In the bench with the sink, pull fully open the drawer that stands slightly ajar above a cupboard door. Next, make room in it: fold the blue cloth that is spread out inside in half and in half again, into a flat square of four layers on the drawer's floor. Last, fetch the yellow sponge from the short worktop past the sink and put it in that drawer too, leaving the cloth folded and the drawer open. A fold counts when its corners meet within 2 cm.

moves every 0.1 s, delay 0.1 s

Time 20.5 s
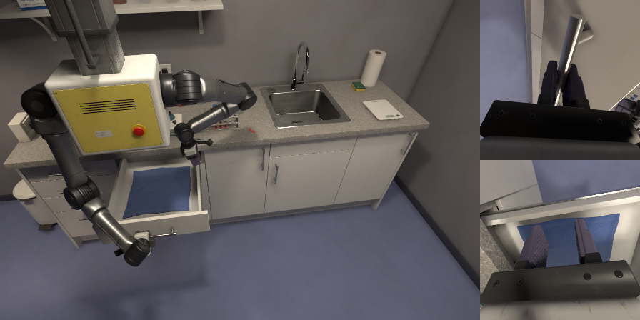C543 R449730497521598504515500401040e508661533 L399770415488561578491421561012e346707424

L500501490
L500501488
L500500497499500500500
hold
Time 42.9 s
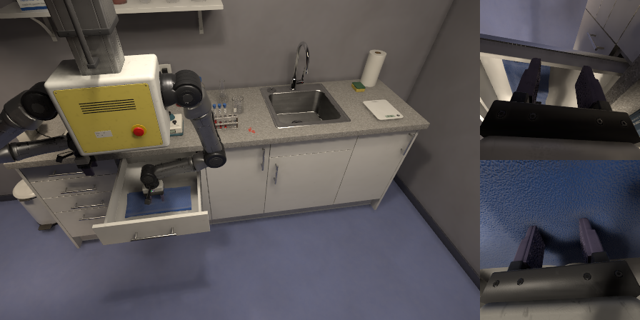C543 R396775472500600500402500481050e474708484 L326730479500600500485500599050e261664433

R500503500500501500490
R500503500500500500490
R501503500500500500490
R501503500500500500490
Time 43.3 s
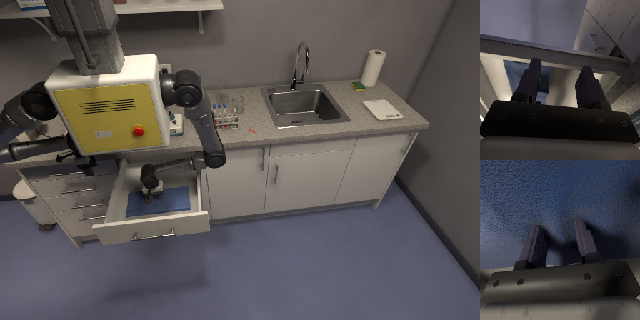C543 R396775472500600500402500481039e474708484 L326730479500600500485500599050e261664433

R502504500500500500490
R501504500500500500490
R501503500500500499490
R501503499500500499490
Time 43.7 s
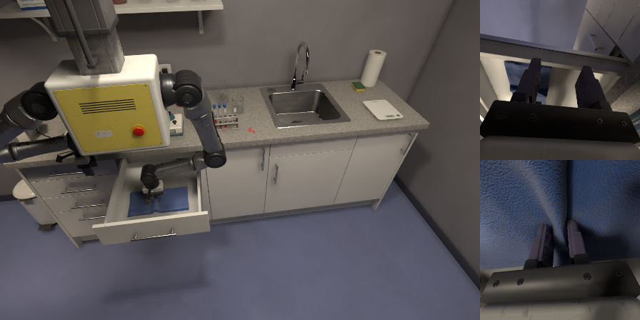C543 R396775472500600500402500481021e474708484 L326730479500600500485500599050e261664433

R501504499500500500490
R501504499500500500493
R502503500500500500493
R502504500500500499494
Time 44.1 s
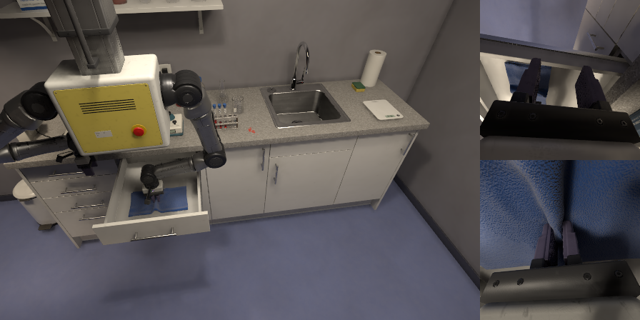C543 R396775472500600500402500481011e474708483 L326730479500600500485500599050e261664433

R502504500500500499495
R501503500500500499495
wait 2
R502503500500500500500
hold
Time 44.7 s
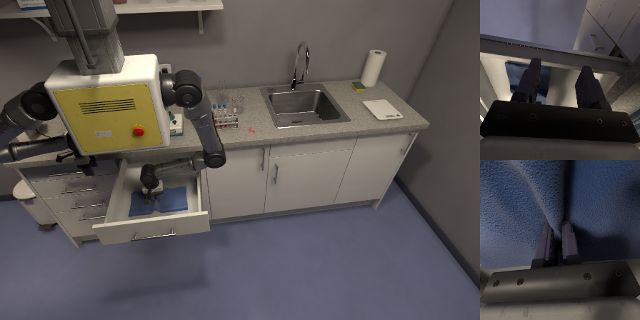C543 R396775472500600500402500481011e474708483 L326730479500600500485500599050e261664433

hold
hold
R500495499
R497485499500501499500
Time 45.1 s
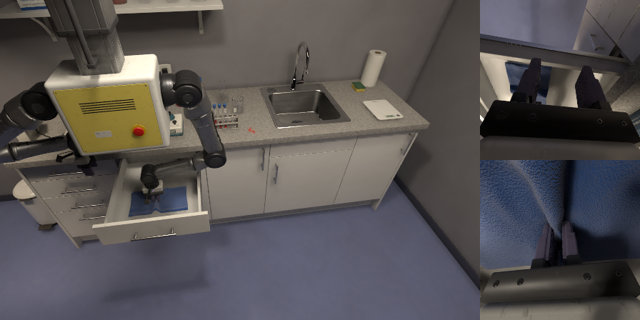C543 R396775472500600500402500481010e474708483 L326730479500600500485500599050e261664433

R494471499500502500500
R490460499500502500500
R487456498500502499500e491502503
R483457498500502499500e484503503
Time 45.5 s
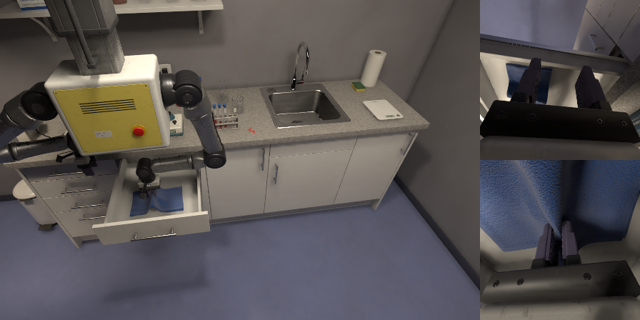C543 R393762472500600500401500483010e474708483 L326730479500600500485500599050e261664433

R478459497e477503501
R475461496500501500500e472503499
R471463496
R469465496
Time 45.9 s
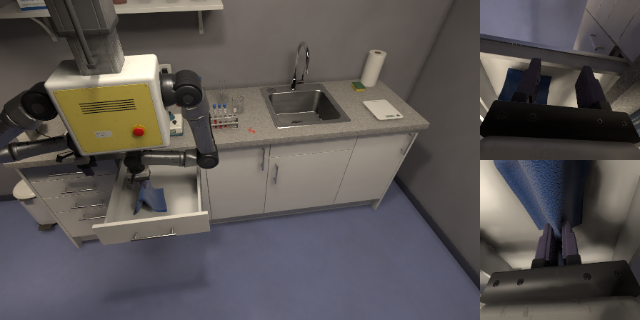C543 R383743470500600500401500485010e462709483 L326730479500600500485500599050e261664433

R467466496
R469469495
R477478497500500502500
R489491498500500504500
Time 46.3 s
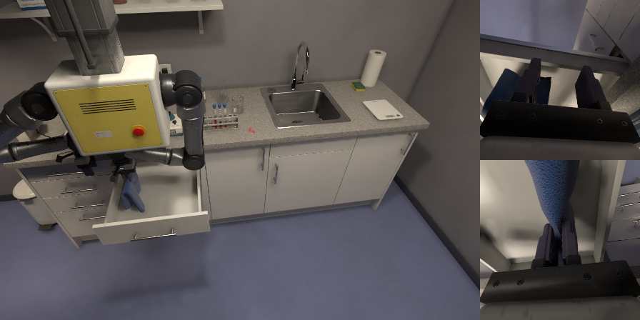C543 R371732469500600500401500485010e450710482 L325730479500600500485500599050e261664433

R505509501499500507500
R517522502499500508500e536501505
R524527503499501509500e545499506
R526527504498501510500
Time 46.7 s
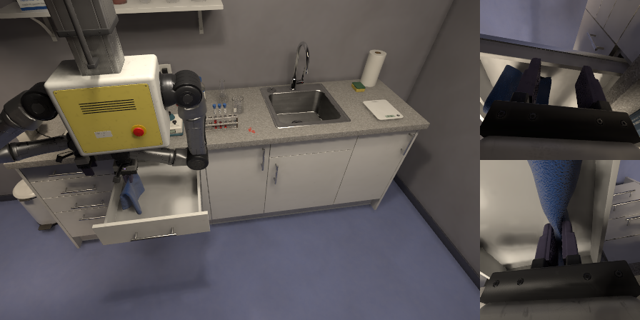C543 R374736469491600499402491485010e454710482 L326730479500600500485500599050e261664433

R527525504498500511500
R529524504498500512500
R530523504498500512500
R531522505498500512500
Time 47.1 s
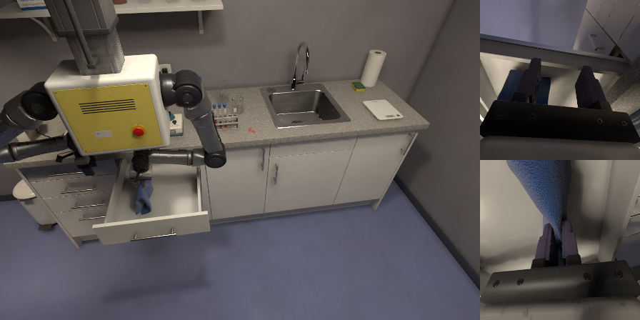C543 R385746471475597496404475486010e475708483 L326730479500600500485500599050e261664433

R531521505499500511500e547484504
R531521505499500510500
R531521505499500509500
R532521505499500509500
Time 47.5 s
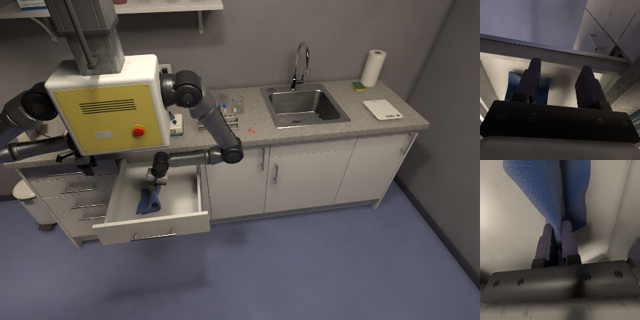C543 R398755473461592494409461487010e494701484 L326730479500600500485500599050e261664433

R531520504499500509500
R529518504499500508500
R526516504
R525515504
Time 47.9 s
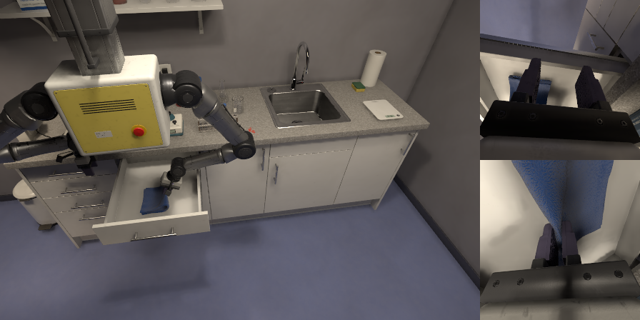C543 R410763474451587493414451487010e508694484 L326730479500600500485500599050e261664433

R524515503e513490505
R523514503e511490505
R519511503
R514508502
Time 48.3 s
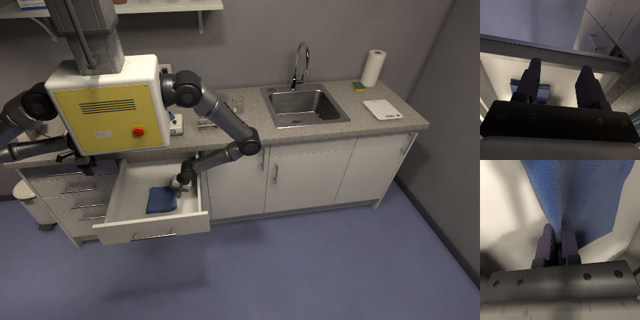C543 R421770476451587493414451487010e514689485 L326730479500600500485500599050e261664433

R508505500
hold
hold
hold
hold
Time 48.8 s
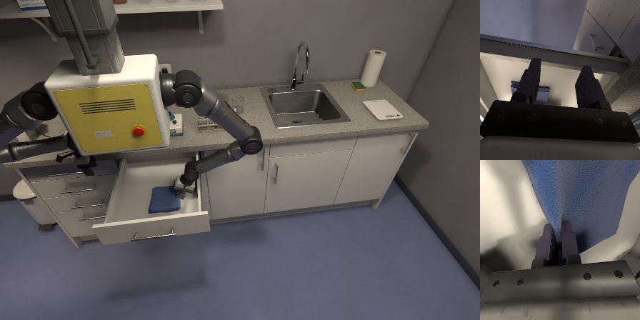C543 R423771476451587493414451487010e515688485 L326730479500600500485500599050e261664433

R500500501500500500540
R500500501500500500540
R500500500500500501540
R500500499500500501540
R500500500500500500540
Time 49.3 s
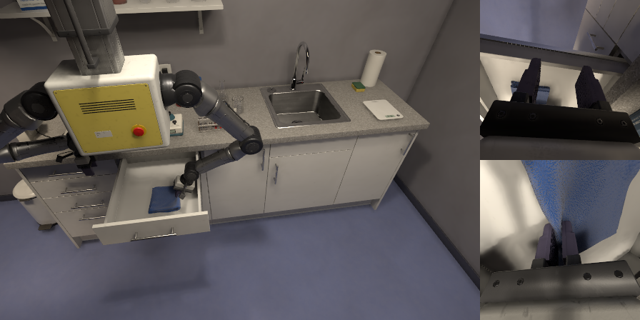C543 R423771476451587493414450487020e515688485 L326730479500600500485500599050e261664433

R500500500500500500535
hold
R500500500
hold
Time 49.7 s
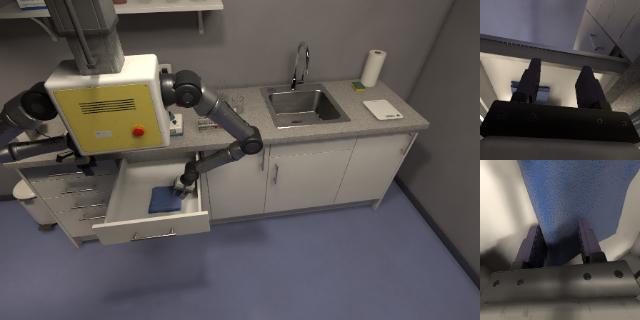C543 R423771476451587493414450487050e515688485 L326730479500600500485500599050e261664433

hold
hold
hold
R500498500
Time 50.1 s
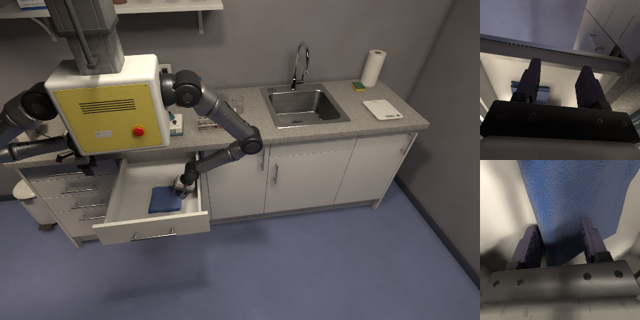C543 R423771476451587493414450487055e515688485 L326730479500600500485500599050e261664433

R502491500
R506482501
R511470502499501499500
R514461503499502498500
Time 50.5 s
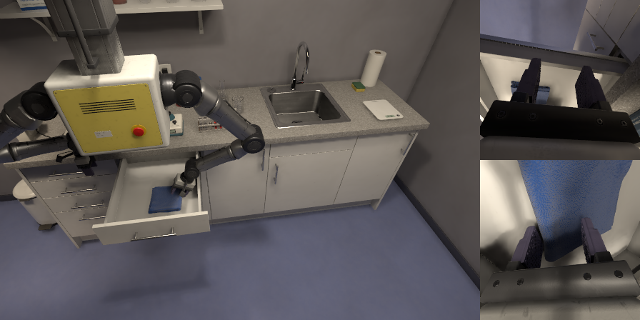C543 R424766476451587493414450487055e517686485 L326730479500600500485500599050e261664433

R516459503499507494500
R518462504498513490500e518483495
R520464506497516488500
R523466511498516488508
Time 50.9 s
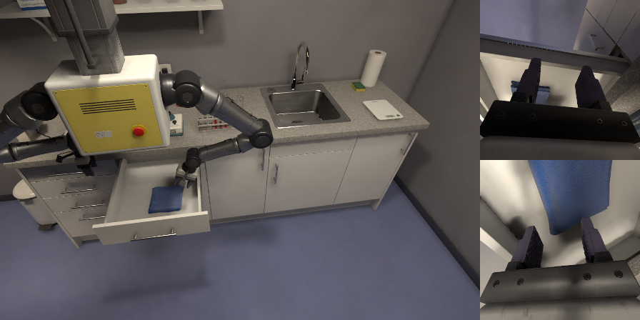C543 R432747478461592497408461503055e527677484 L326730479500600500485500599050e261664433

R526472516498516488500
R527478520497516488519
R528482525497516488500
R529484528498516488527
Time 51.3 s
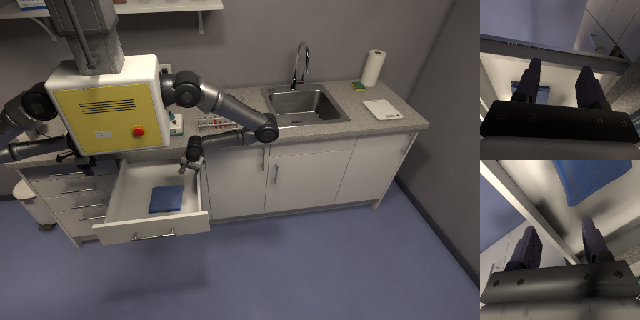C543 R443737486477597501406477525066e533669485 L326730479500600500485500599050e261664433

R531487529498515488500
R530488529497515488516
R527490527498513490500
R522491523498511492503e505485511
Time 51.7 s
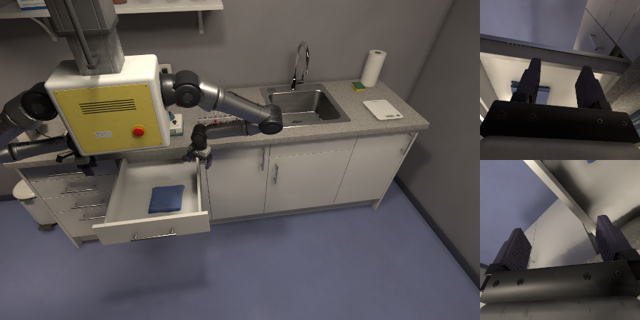C543 R455732498493600501411493545091e536661489 L326730479500600500485500599050e261664433

R517494516499508494500e503488509
R511496511499505495500
R505498505
R501500502500501499500
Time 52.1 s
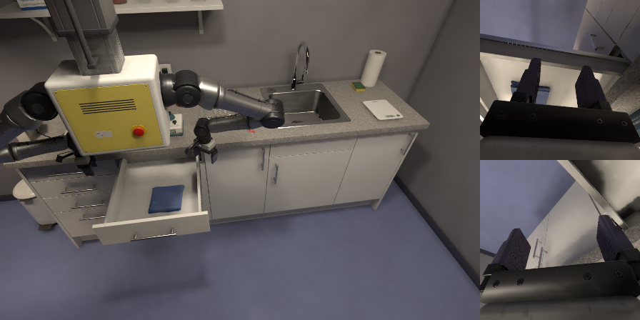C543 R460730503500600499415500552094e537658492 L326730479500600500485500599050e261664433

hold
hold
hold
B500498501
B500495502
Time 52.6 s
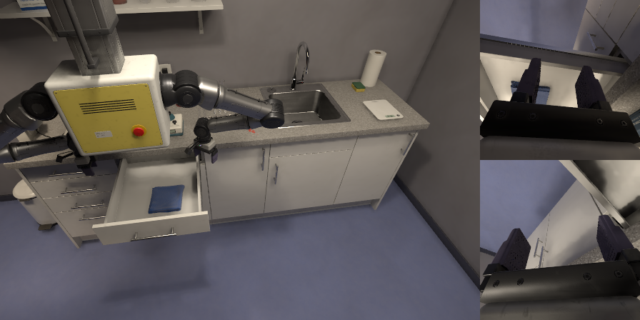C543 R460730503500600500415500553094e537658492 L326730479500600500485500599050e261664433

B499490503
B499486505
B500481506
B500477508
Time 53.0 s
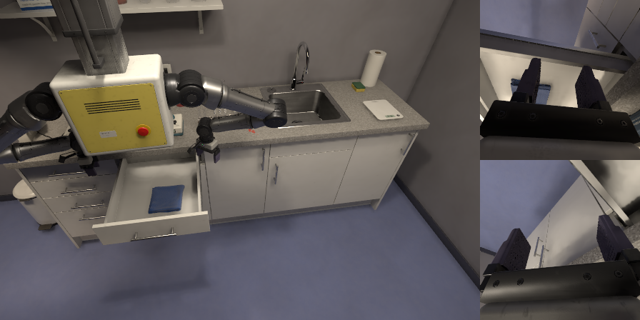C543 R465730504500600499414500551094e542658495 L331730479500600500484500599050e267664432

B499473509
B498469511
B498466511
B498462513
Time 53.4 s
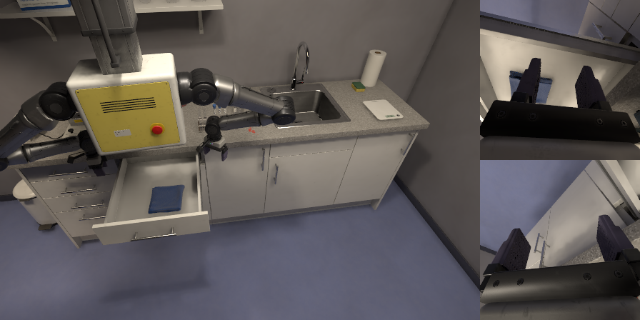C543 R474730507500600499413500549094e550658499 L340730479500600500481500598050e276664431

B497458514
B496454516
B496450517
B495447518
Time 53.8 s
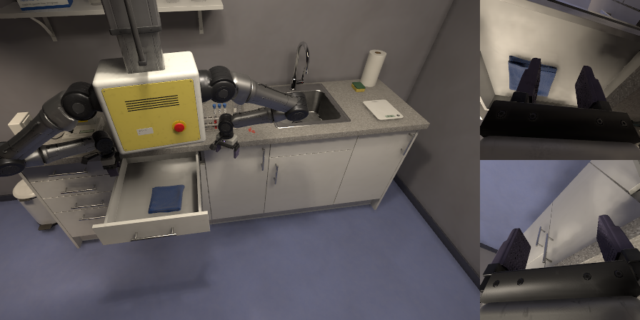C543 R491730513500600499411500545094e569658509 L359730478500600500477500597050e299664427

B493444518
B492442519
B492439520
B490436522
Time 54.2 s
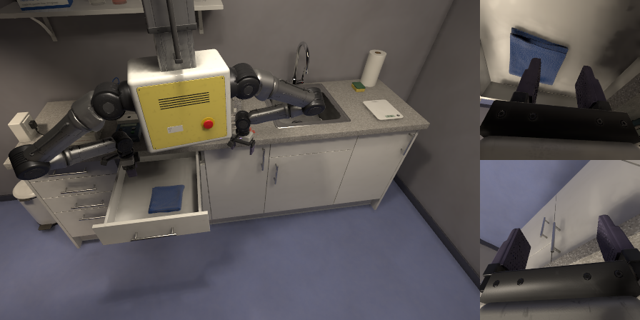C543 R512730520500600499408500540094e590658520 L382730477500600500471500596050e324664423

B488433523
B487431523
B486429523
B484427524
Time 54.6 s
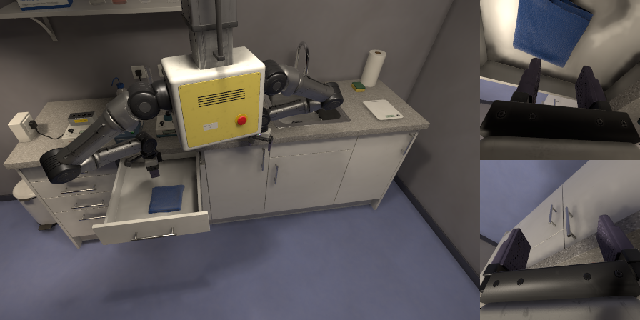C543 R536730528500600500406500534094e614658532 L409730477500600500465500594050e355664418

B483426525
B481426525
B479425525
B477424526
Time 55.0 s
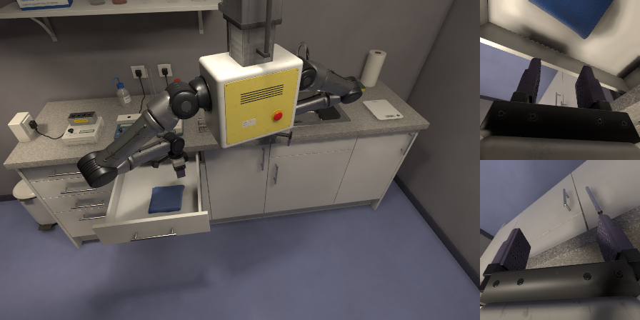C543 R562730535500600499404500527094e640658546 L439730475500600500458500591050e390664413

B476424526
B475424526
B473425526
B472426526
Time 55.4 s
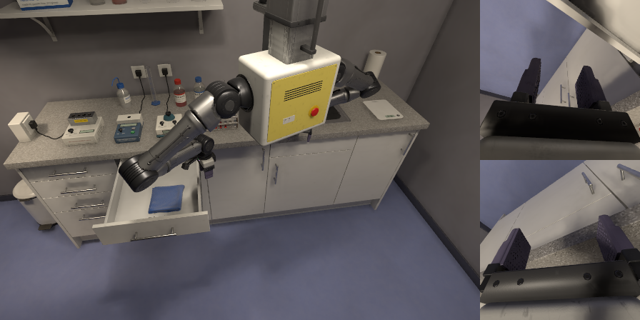C543 R590730544500600500402500520094e666658560 L472730475500600500452500588050e427664409

B471427525
B469428525
B468429525
R500500499 B468431525
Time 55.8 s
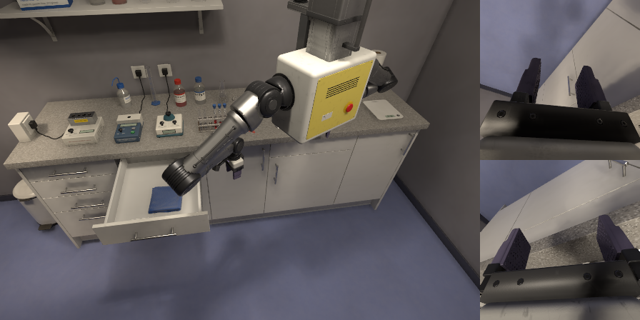C543 R613730550500600500401500514094e685658569 L500730473500600500446500584050e455664405

B468433524
B468436523
B467438523
B467441523
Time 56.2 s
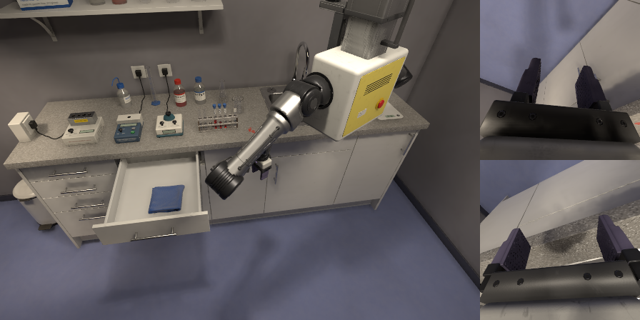C543 R638730557500600500400500507094e709658581 L530730473500600500441500580050e491664402

B467443522
B468446520
B469449519
B470452519
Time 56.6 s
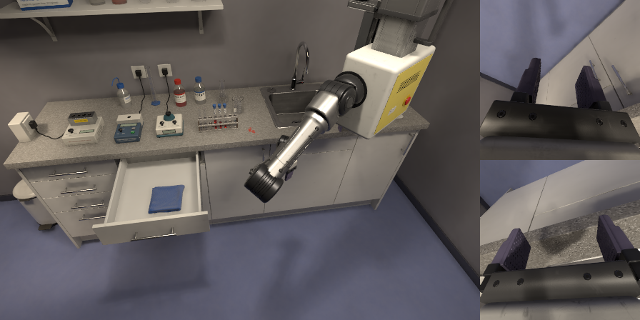C543 R663730563500600499400500500094e734658594 L561730471500600500435500576050e530664398

B470456518
B472459517
B474462515
B475465514
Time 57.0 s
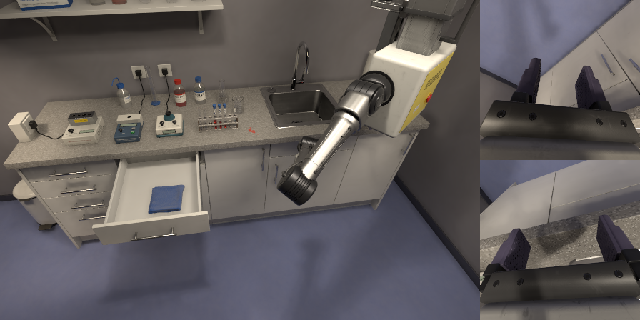C543 R679730567500600500400500495094e749658601 L582730471500600500432500573050e555664396

B477469513
B479472512
B481476511
B484479509
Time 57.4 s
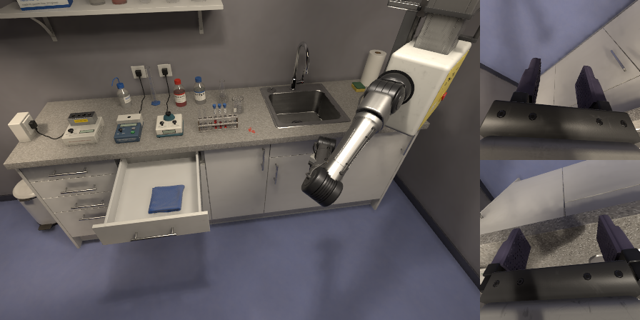C543 R691730570500600500400500491094e760658606 L597730470500600500429500570050e573664394

B486482508
B488485506
B491489505
B494492503
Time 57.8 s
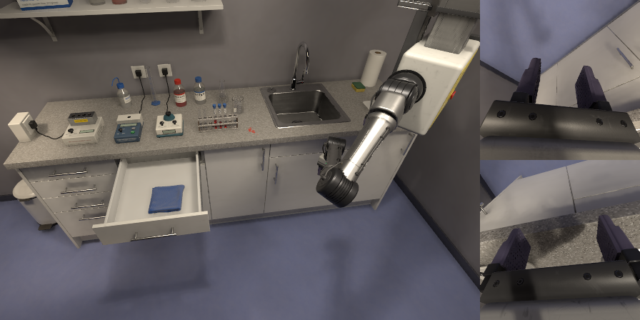C543 R698730571500600499401500490094e765658609 L606730470500600500428500569050e583664394

B496495502
hold
hold
hold
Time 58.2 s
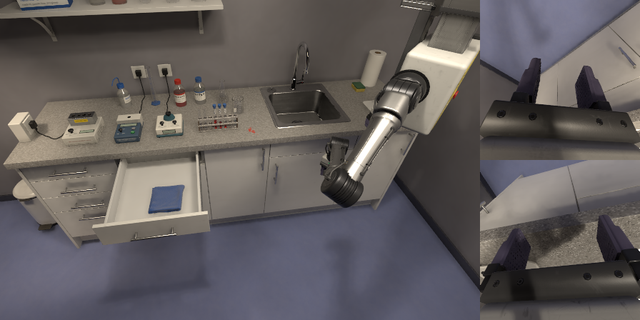C543 R699730571500600499401500489094e767658610 L607730470500600500427500569050e585664394

hold
hold
R502497508501500500500
R503494518502500500500
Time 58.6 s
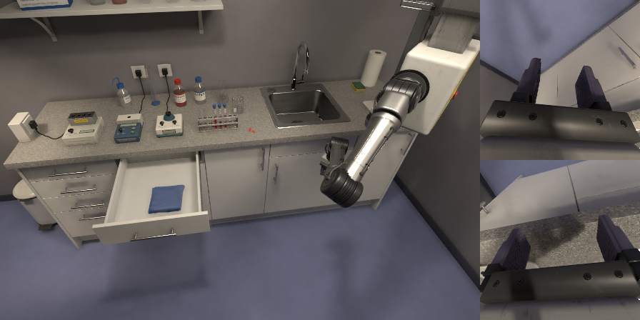C543 R699730571500600500401500489094e766658610 L607730470500600500427500569050e585664394

R506490532503500500500
R508488541504500501500
R508486547504500501500
R508485548504500500500
